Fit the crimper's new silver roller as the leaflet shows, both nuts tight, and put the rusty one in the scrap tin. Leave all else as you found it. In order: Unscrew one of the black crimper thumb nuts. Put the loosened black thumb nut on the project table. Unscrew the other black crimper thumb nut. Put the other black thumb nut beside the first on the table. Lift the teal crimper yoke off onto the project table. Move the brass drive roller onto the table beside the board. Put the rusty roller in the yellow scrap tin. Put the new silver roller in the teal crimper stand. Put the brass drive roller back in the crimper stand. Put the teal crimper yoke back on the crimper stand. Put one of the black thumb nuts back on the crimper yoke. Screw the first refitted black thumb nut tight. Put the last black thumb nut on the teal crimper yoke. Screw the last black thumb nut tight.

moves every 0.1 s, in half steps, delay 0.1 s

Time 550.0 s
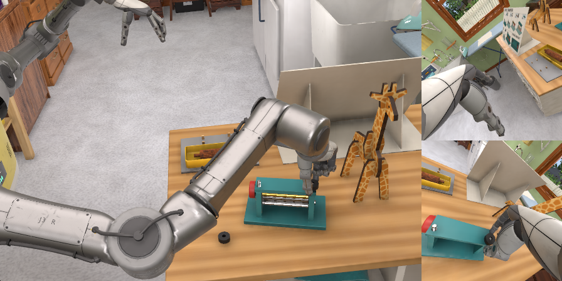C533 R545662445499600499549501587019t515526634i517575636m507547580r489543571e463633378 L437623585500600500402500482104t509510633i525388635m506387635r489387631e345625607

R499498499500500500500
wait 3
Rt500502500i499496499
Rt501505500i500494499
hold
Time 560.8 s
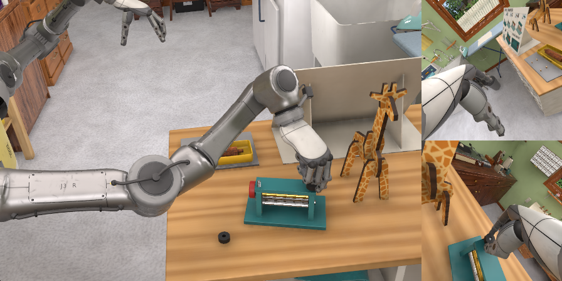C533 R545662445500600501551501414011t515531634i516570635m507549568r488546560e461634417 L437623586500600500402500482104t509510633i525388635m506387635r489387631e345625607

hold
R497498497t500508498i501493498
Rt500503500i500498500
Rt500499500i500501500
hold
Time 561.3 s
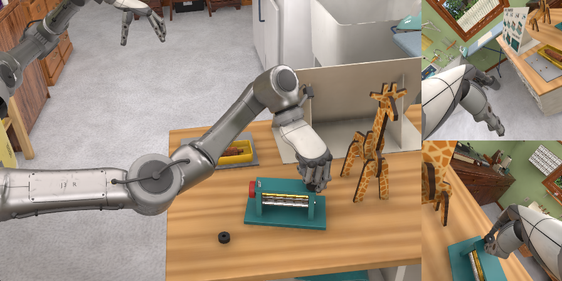C533 R545662445500600501551500414014t515529634i516572635m507549568r488546560e461634417 L437623585500600500402500482104t509510633i525388635m506387635r489387631e345625607

Rt500499500
Rt500499500i500501500
Rt500497500i500503500
hold
Ri500501500m500499502r500499502
Rm500498507r500499505
Ri500501500m500498508r501499506
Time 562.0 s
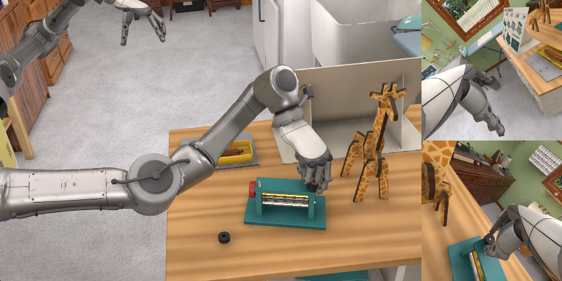C533 R545662445500600501551500414018t515527634i516574635m507548569r488546561e461634417 L437623585500600500402500482104t509510633i525388635m506387635r489387631e345625607

Rm500498505r501499506
Rm500499504r500499505
Rm500500502r500499504
Rm500500502r500499503
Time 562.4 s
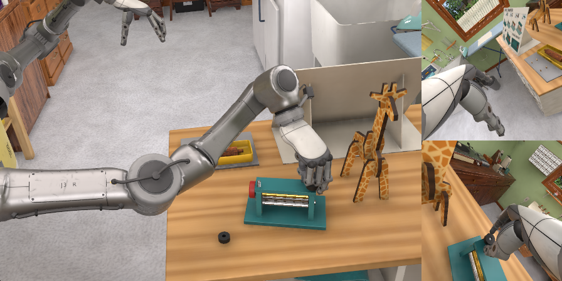C533 R545662445500600501551500414017t515527634i516576635m507546576r489544569e461634417 L437623585500600500402500482104t509510633i525388635m506387635r489387631e345625607

R497498497500496500500m500500502
R497498497500476500500m500500502
R497498497500456500500m500501502
R499500496501446501500
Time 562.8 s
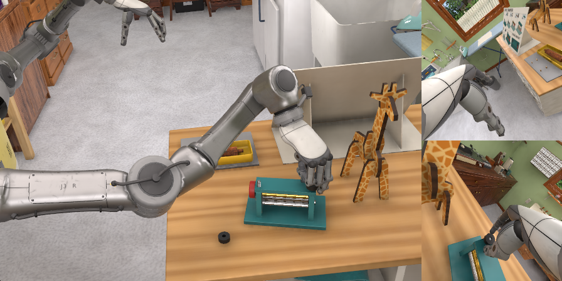C533 R545662445500600500561500420017t515527634i516576635m507546578r489543571e462638411 L437623586500600500402500482104t509510633i525388635m506387635r489387631e345625607

R499500496501440501500
R497498497503438500500m500501501
R497498497503438500500
R499498496500438500500
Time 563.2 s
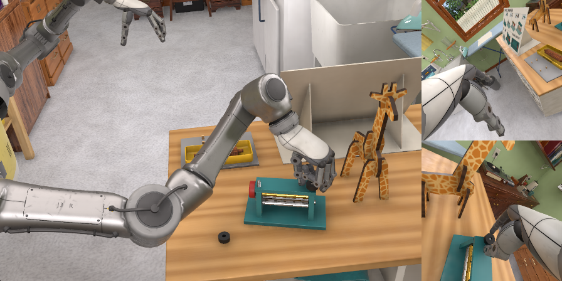C533 R545662445499600500589501454018t515527634i516576635m507547579r489543571e461643398 L437623585500600500402500482104t509510633i525388635m506387635r489387631e345625607

R499498496500436500500
R499498496503436500500
R499498496504436501500
R499496499501436501500
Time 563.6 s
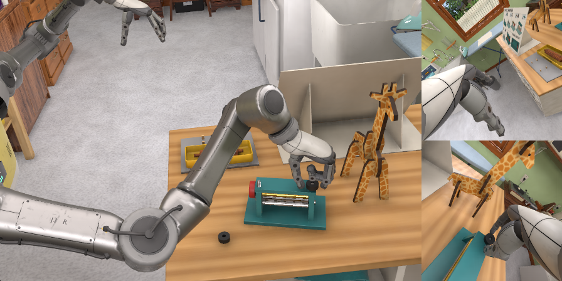C533 R545662444499600499600501498018t515527634i516576635m507547580r489543571e460645387 L437623585500600500402500482104t509510633i525388635m506387635r489387631e345625607

R499496499501438501500
R499498499503438500500
R499498496503436500500
R500498494503436500500
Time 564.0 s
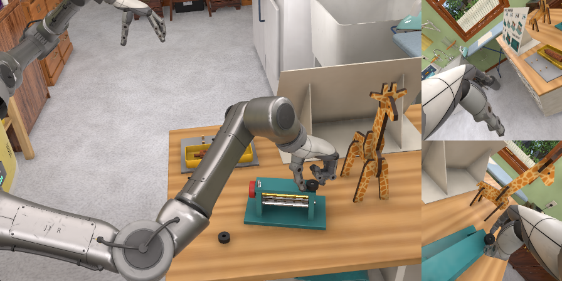C533 R545662445499600499590502543018t515527634i516576635m507547580r489543571e460643381 L437623585500600500402500482104t509510633i525388635m506387635r489387631e345625607

R499498496501438501500
R500498497501438501500
R500496497501438501500
R499496499503454500500
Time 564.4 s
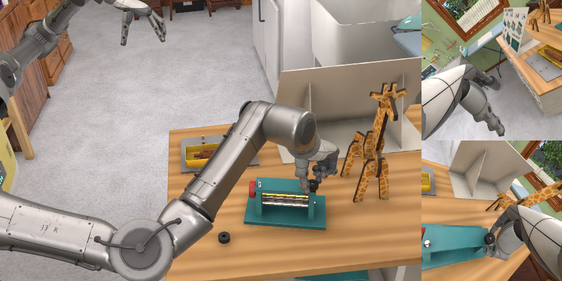C533 R546662445499600498561502579018t515527634i516576635m507547580r489543571e462638381 L437623585500600500402500482104t509510633i525388635m506387635r489387631e345625607

hold
hold
hold
R497498497
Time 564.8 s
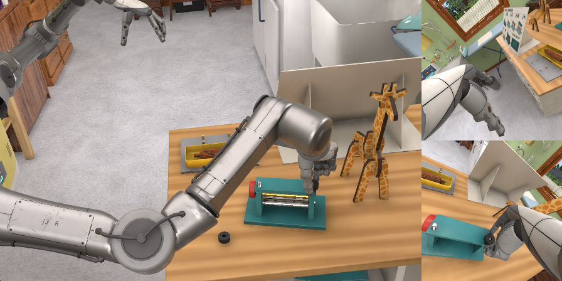C533 R546662445499600499549501587018t515527634i516576635m507547580r489543571e462636382 L437623585500600500402500482104t509510633i525388635m506387635r489387631e345625607

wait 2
Rt500502500i500498500
Rt501504500i500496500
Rt501504500i500496500
Rt501504500i500496500
Rt500499500i500496500
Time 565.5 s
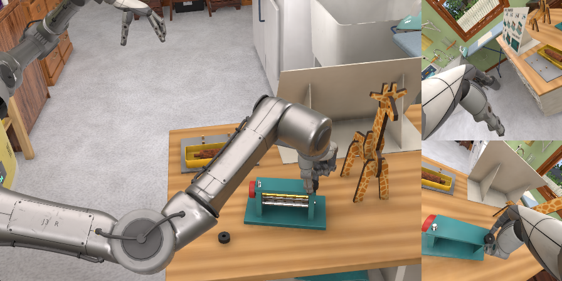C533 R546662445499600499549501587012t515530634i517572636m507547580r489543571e462636382 L437623585500600500402500482104t509510633i525388635m506387635r489387631e345625607

Ri500495500
Rt500503499i500497499
Rt501508498i501494498m500500498r500500498
Rt501512497i501490497m500500496r500500497
Rt501511497r500500497
Rt501511498m500500497r500500497
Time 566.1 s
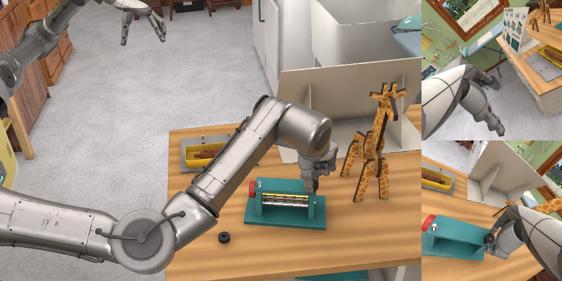C533 R546662445499600499549501587011t515531634i516570635m507547577r489543568e462636382 L437623585500600500402500482104t509510633i525388635m506387635r489387631e345625607

Rt501511498m500500497r500500497
Rt501511498m500500497r500500497
Rt501510497m500500497r500501497
Rt501510497m500500497r500501497
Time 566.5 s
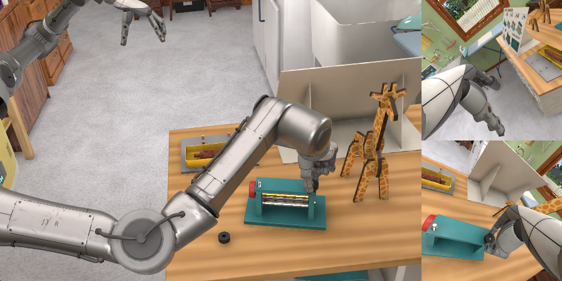C533 R546662445499600499549501587010t515532634i516570635m507547573r489544565e462636382 L437623585500600500402500482104t509510633i525388635m506387635r489387631e345625607

hold
Rt501510497m500500497r500501497
Rt501510497m500501497
Rt501510497r500501498
Rt501510497m500501498r500501499
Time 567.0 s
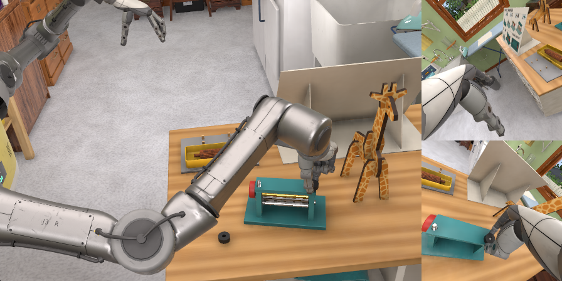C533 R546662445499600499549501587011t515531634i516570635m507548568r489545561e462636382 L437623585500600500402500482104t509510633i525388635m506387635r489387631e345625607

Rt501510498
hold
R497498497500522500500
R497498497500552500500t501511497
R497498497500570500500t501510497
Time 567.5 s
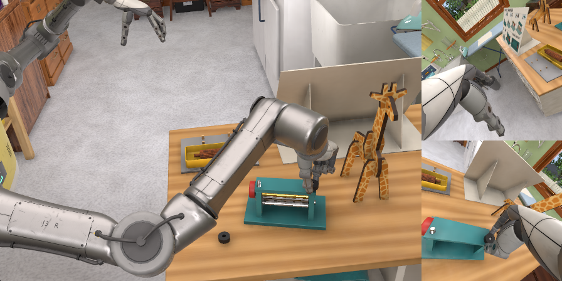C533 R546662445499600499564502577011t515532634i516570635m507548567r489546560e461639380 L437623585500600500402500482104t509510633i525388635m506387635r489387631e345625607

R497498497500576500500t501510497i502490497
R499498499500576500500t501510498
R499498499500576500500t501510498
R497498500499576499500
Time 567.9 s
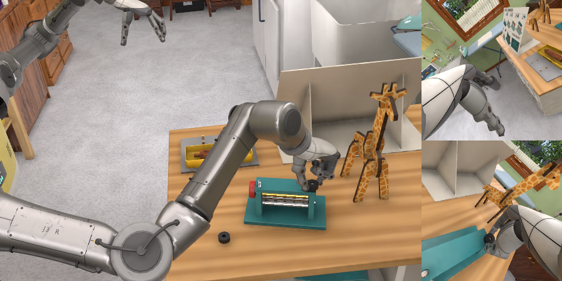C533 R546662445498600500595502532011t515531634i517570635m507548567r489546560e460644382 L437623585499600500402500482104t509510633i525388635m506387635r489387631e345625607

R497498500499576499500
R497498500499576499500
R497498500499576499500
R496498499497576500500
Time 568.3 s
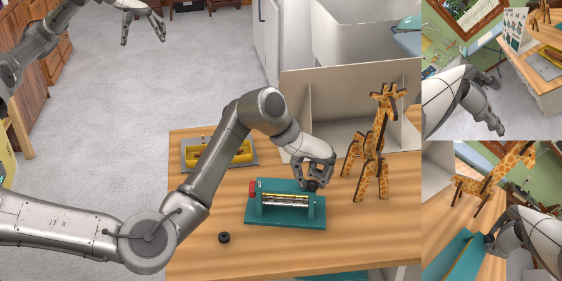C533 R545662445499600501597501477011t515531634i517570635m507548567r489546560e461645393 L437623585500600500402500482104t509510633i525388635m506387635r489387631e345625607

R497498497497576500500
R499498499497572500500
R497498500499564501500
R496498499499560501500
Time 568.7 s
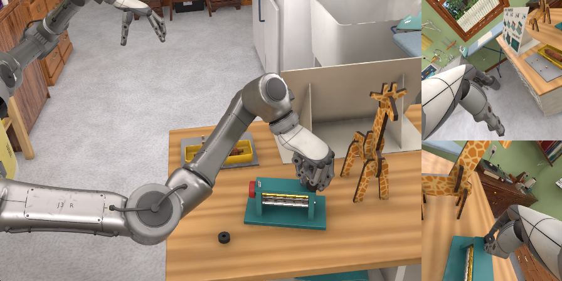C533 R545662445500600502573501432011t515531634i517570635m507548567r489546560e461641408 L437623585500600500402500482104t509510633i525388635m506387635r489387631e345625607

R496498499499556499500
R496498499499538499500
R496498499499516501500
R497498497499504501500
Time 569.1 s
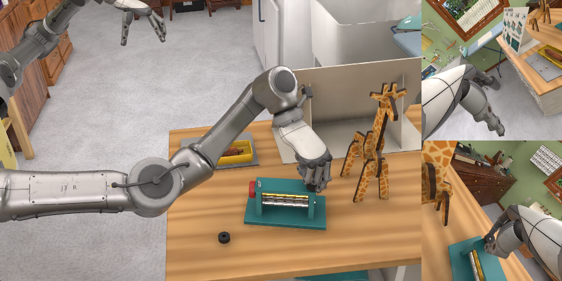C533 R545662445500600501551501414011t515531634i517570635m507548567r489546560e461636418 L437623586500600500402500482104t509510633i525388635m506387635r489387631e345625607

hold
R497498497500500500500t502509497i501492498
Rt500504499i500497499
Rt500499500i500501500
hold
Rt500499500
Rt500499500i500501500
Rt500498500i500502500
Rt500498500i500502500
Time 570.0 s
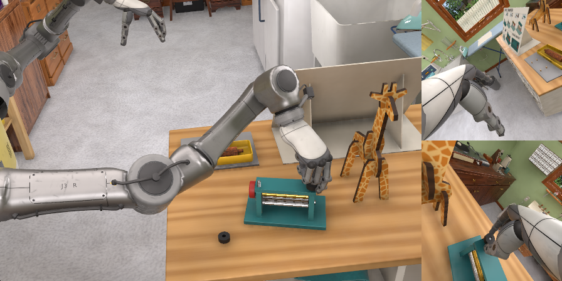C533 R545662445500600501551501414016t515528634i517573635m507548567r489546560e461635418 L437623585500600500402500482104t509510633i525388635m506387635r489387631e345625607

Ri500501500m500500501r500500501
Rt500498500m500499506r500498505
Ri500501500m500498508r500499506
Rm500498508r500499506
Rm500500506r500499506
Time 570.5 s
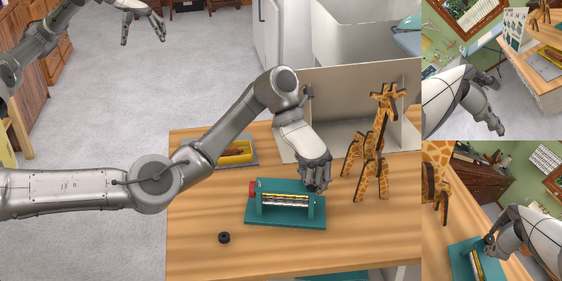C533 R545662445500600501551501414017t515527634i517574635m507546575r489545566e461635418 L437623585500600500402500482104t509510633i525388635m506387635r489387631e345625607

Ri499501500m500500502
R497498497500498500500m500500502r500499503
R497498497500480500500m500500502
R497498497500458500500
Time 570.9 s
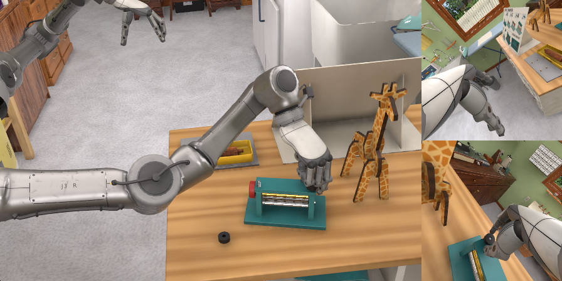C533 R545662445500600501555501417018t515526634i516575635m507546579r489543571e461637417 L437623586500600500402500482104t509510633i525388635m506387635r489387631e345625607

R499500496501446501500
R499498496501442501500
R499498496501440499500
R497498497501438499500
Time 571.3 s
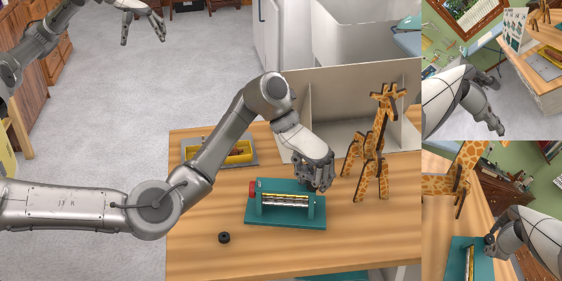C533 R545662445499600500584501446018t515526634i516576635m507546579r489543571e461644404 L437623585500600500402500482104t509510633i525388635m506387635r489387631e345625607

R497498497501436501500
R499498496501436501500
R499498496501438501500
R499498496503452500500
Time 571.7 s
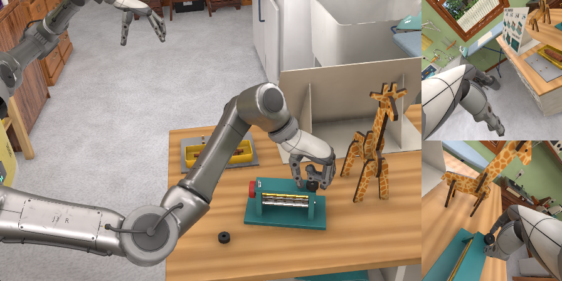C533 R545662444499600499599501490018t515526634i516576635m507546579r489543571e460647392 L437623585500600500402500482104t509510633i525388635m506387635r489387631e345625607

R499498499503476500500
hold
hold
R500498497
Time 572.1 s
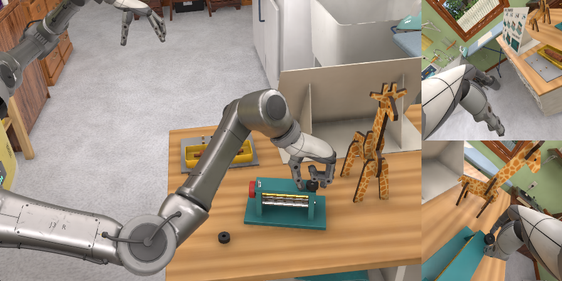C533 R545662445499600500600501501018t515526634i516576635m507546579r489543571e460647390 L437623586500600500402500482104t509510633i525388635m506387635r489387631e345625607

hold
hold
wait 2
Rt500503500i500497500
Rt501505500i500496500
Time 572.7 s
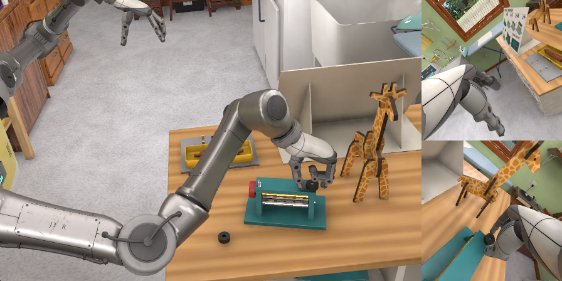C533 R546662445499600500600501500017t515527634i516575635m507546579r489543571e460647390 L437623585500600500402500482104t509510633i525388635m506387635r489387631e345625607

Ri500496500
Rt500504500i500496500
Rt500499500i500496500
Ri500496500
Rt500504499
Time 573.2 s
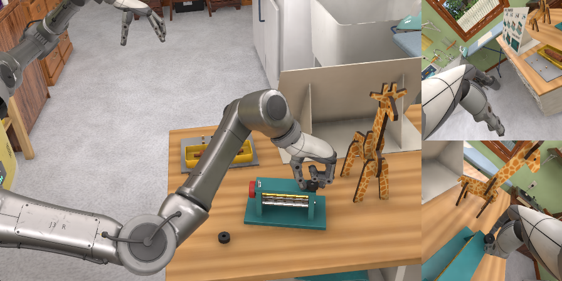C533 R546662445499600500600501500013t515529634i516570636m507546580r489543571e460647390 L437623585500600500402500482104t509510633i525388635m506387635r489387631e345625607

R497498497t501509498i501493498m500501498r500501498
Rt501513497i502490497m500500496r500500497
Rt501512497r500500497
Rt501512497i502489497m500500497r500500497
Rt501512497m500500497r500500497
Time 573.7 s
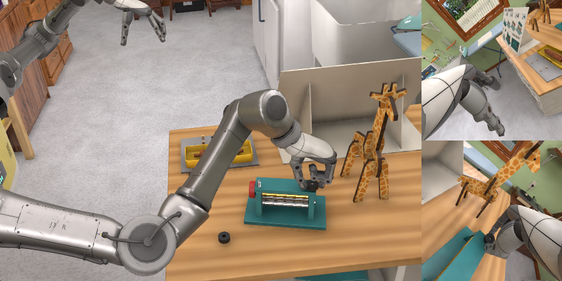C533 R546662444499600500600501500010t515531634i517570635m507547576r489544567e460647390 L437623585500600500402500482104t509510633i525388635m506387635r489387631e345625607

Rt501512497m500500497r500500497
Rt501512497m500500497r500501497
Rt501512497m500500497r500501497
Rt501512497m500500497r500501497
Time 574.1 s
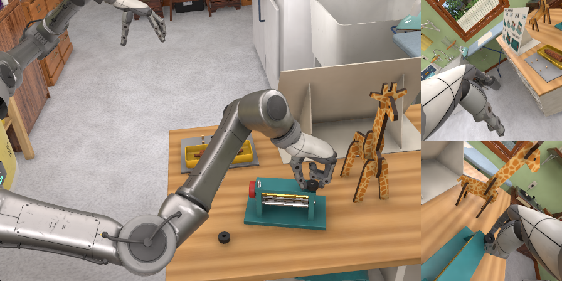C533 R546662444499600500600501500010t515531634i517570635m507547572r489545563e460647390 L437623585500600500402500482104t509510633i525388635m506387635r489387631e345625607

Rt501512497m500500497r500501497
Rt501512497m500501498
R499498499500504500500t501511497r500501499
R499498499500524500500t501511497m500501499r500501499
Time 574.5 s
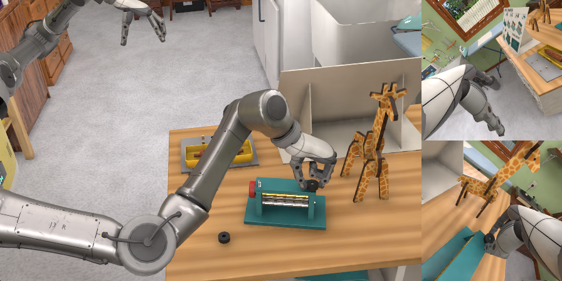C533 R546662444499600500600501499011t515531634i517570635m507548569r489546561e460647390 L437623585500600500402500482104t509510633i525388635m506387635r489387631e345625607

R497498497500548500500t501512497
R497498497500562500500
R497498500500564500500
R497498500499564499500
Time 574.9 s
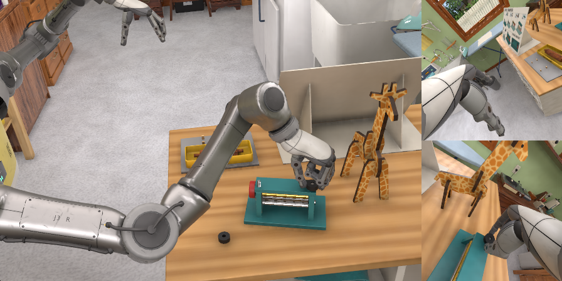C533 R545662444499600502592502461011t515531634i517570635m507548568r489546560e460646400 L437623586500600500402500482104t509510633i525388635m506387635r489387631e345625607

R496498499499564499500
R497498497499562499500
R499498499497558500500
R497498497497556500500
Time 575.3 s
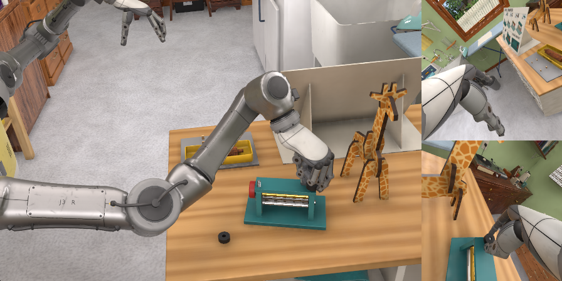C533 R545662444500600502566501425011t515531634i517570635m507548568r489546560e461641413 L437623585500600500402500482104t509510633i525388635m506387635r489387631e345625607

R497498497500542500500
R497498497500520500500
R497498497499506499500
R497498497
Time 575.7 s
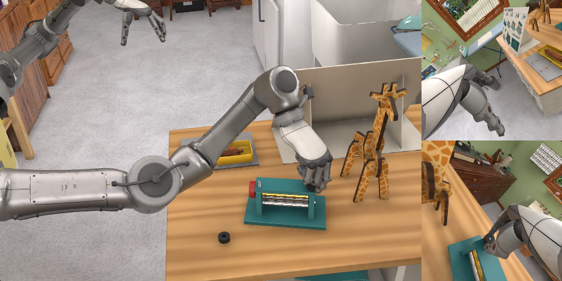C533 R545662444500600501551501414011t515531634i517570635m507548568r489546560e460637420 L437623585500600500402500482104t509510633i525388635m506387635r489387631e345625607

R497498497500500500500t501511497i501490497
Rt500505499i500495499
Rt500499500i500499500
Ri500501500
Rt500499500
Ri500501500
Rt500499500i501501500
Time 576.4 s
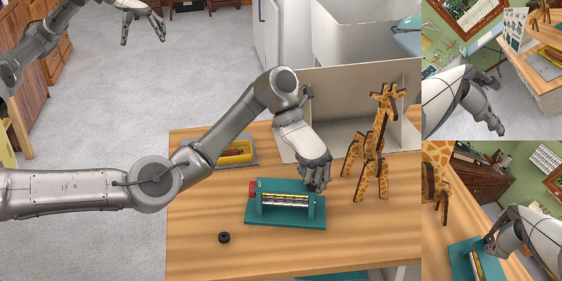C533 R545662444500600501551501414017t515528634i518573635m507548568r489546560e460636420 L437623585500600500402500482104t509510633i525388635m506387635r489387631e345625607

Rt500497500i501503500
Ri500502500
Rm500499504r500499503
Ri499501500m500499507r500499506
Rm499498508r500499506
Rm499500507r500499506
Rm499500505r500499505
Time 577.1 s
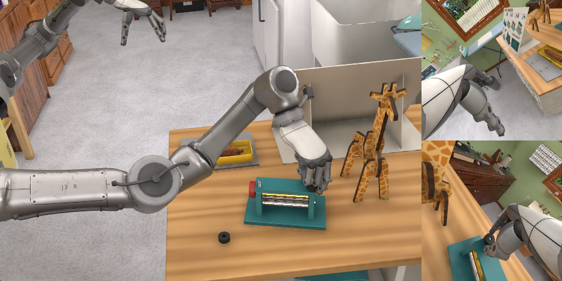C533 R545662444500600501551501414017t515527634i517575636m507546576r489545566e460637420 L437623585500600500402500482104t509510633i525388635m506387635r489387631e345625607

Rr500499504
hold
Rr500499501
R497498497500486500500m500501501
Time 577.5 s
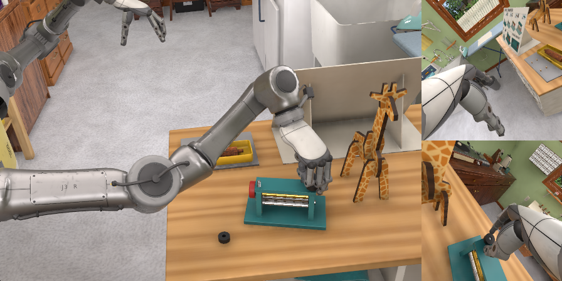C533 R545662444500600501551501414018t515527634i517575636m506546579r489544571e460637420 L437623585500600500402500482104t509510633i525388635m506387635r489387631e345625607

R497498497500462500500r500500501
R499498496500446500500
R497498497501442501500
R499498499501440501500
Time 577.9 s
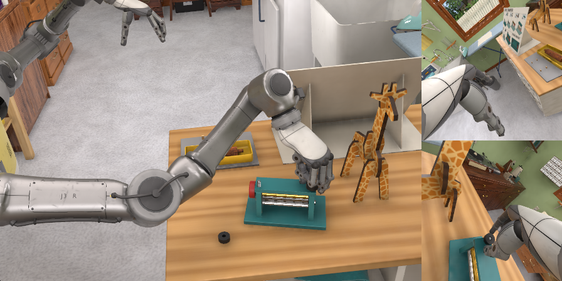C533 R545662444499600501573501432018t515526634i517575636m506547580r489544571e460643410 L437623585500600500402500482104t509510633i525388635m506387635r489387631e345625607

R499498499503438500500
R499498499501436499500
R497498497500436500500
R497498497501436501500
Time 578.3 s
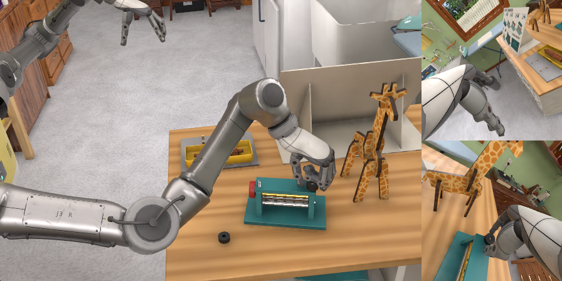C533 R545662445499600500596501471018t515526634i517575636m506547580r489544572e460648398 L437623585500600500402500482104t509510633i525388635m506387635r489387631e345625607

R499498499503436500500
R500500497503438500500
R500498497501438501500
R499498499501436501500
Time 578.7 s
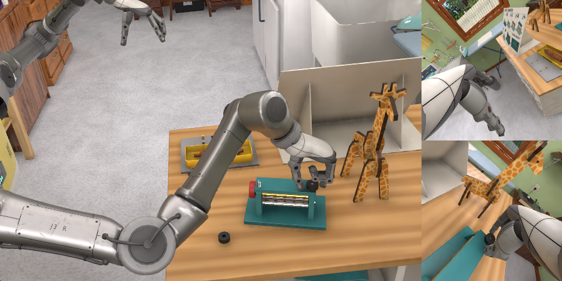C533 R545662445499600499599502516018t515526634i517575636m506547580r489544572e459649389 L437623585500600500402500482104t509510633i525388635m506387635r489387631e345625607

R499496496503436500500
R499498496504436501500
R499498499500518500500
hold
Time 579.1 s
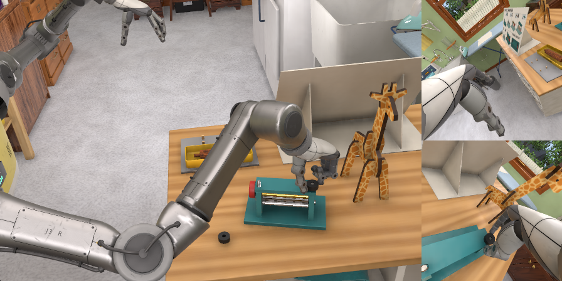C533 R546662444498600498584502555018t515526634i517575636m506547580r489544572e460647385 L437623585500600500402500482104t509510633i525388635m506387635r489387631e345625607

hold
hold
hold
R499498496500504500500t500497500i500502500
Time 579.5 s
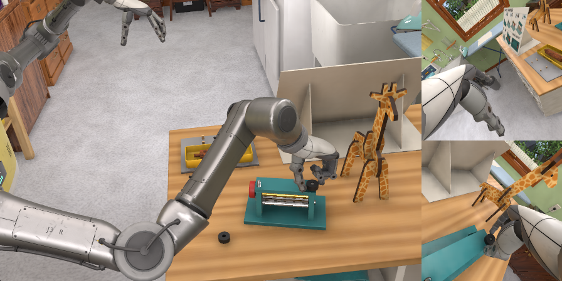C533 R545662445499600498593502537018t515526634i517575636m506547580r489544572e459648387 L437623585500600500402500482104t509510633i525388635m506387635r489387631e345625607

R497498497500508500500t499494500i500506500
R496498499500508500500t498491500i499509500
R497498497500508500500
R500498497500508500500
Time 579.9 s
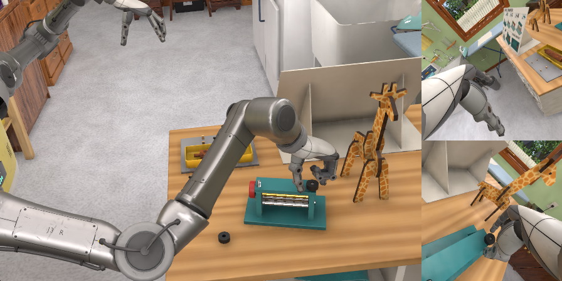C533 R545662445498600498594502533029t513519634i516583636m506547580r489544572e459648387 L437623585500600500402500482104t509510633i525388635m506387635r489387631e345625607

R500500497500510500500
R499500499500508500500t500499500
R497498500501508499500
R497496500501508499500
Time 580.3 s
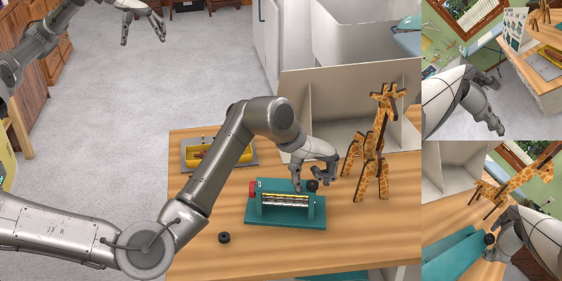C533 R546662445498600498596502527032t513517634i516585636m506547580r489544572e459648388 L437623585500600500402500482104t509510633i525388635m506387635r489387631e345625607

hold
hold
hold
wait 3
R497498497500492500500
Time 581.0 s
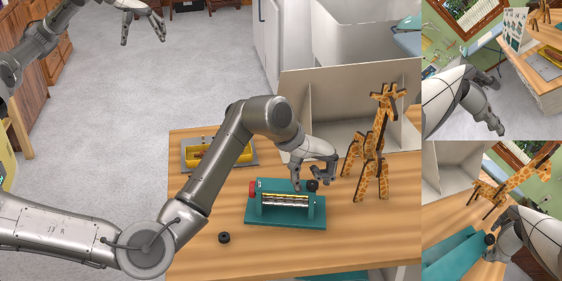C533 R546662445499600499597502524033t513517634i516585636m506547580r489544572e459649389 L437623585500600500402500482104t509510633i525388635m506387635r489387631e345625607

R497498497500472500500
R499498496500456500500
R499498496501450501500
R499498496501450501500
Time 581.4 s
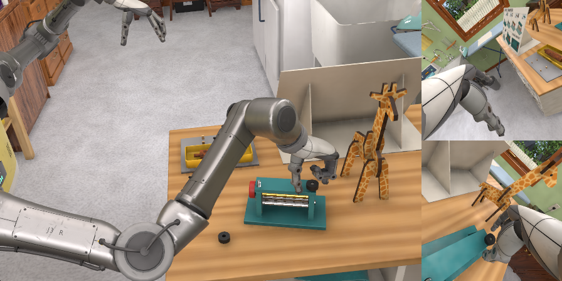C533 R545662445499600498589502545033t513517634i516585636m506547580r489544572e460647385 L437623585500600500402500482104t509510633i525388635m506387635r489387631e345625607

R499498499501452499500
R499496499501452499500
R497496497501450501500
R499496496501450501500
